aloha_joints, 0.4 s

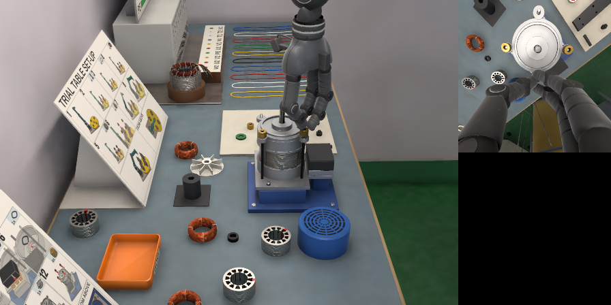R joints 130 35 -123 126 -65 21 -68, 612 -161 204, 0 0 -100, -44 -90 0, 0, tips 0 -6 176, 15 6 178, -15 7 178. Torso joints 663. Base. Camera 383 782 727, 33 -78 -53, -93 -37 -3
[2.271, 0.615, -2.141, 2.201, -1.142, 0.373, -1.182, 0.00, 0.000, -0.006, 0.176, 0.015, 0.006, 0.178, -0.015, 0.007, 0.178, 0.663, 0.000, 0.000, 0.000]

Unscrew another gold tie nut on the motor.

[2.249, 0.626, -2.112, 2.192, -1.172, 0.378, -0.432, 0.00, 0.000, -0.006, 0.175, 0.015, 0.005, 0.178, -0.015, 0.005, 0.178, 0.662, 0.000, 0.000, 0.000]
